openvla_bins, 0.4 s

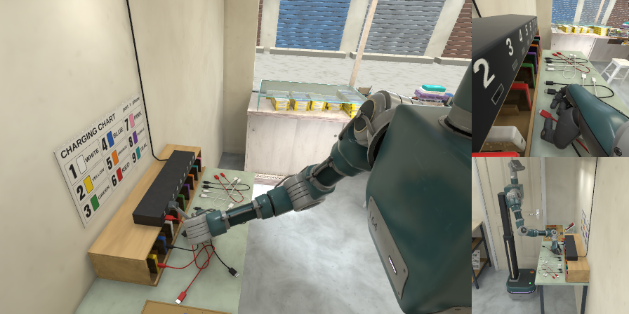R -168 257 935, -50 58 65, 45 -47 76, 11, tips 18 29 106, 18 65 108, 6 44 74, -10 41 66, -21 39 60. Base. Camera 731, 3 -84 -54

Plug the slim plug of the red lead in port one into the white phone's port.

125 135 135 128 128 128 30 128 128 128 128 128 128 128 128 128 128 128 128 128 128 128 128 128 128
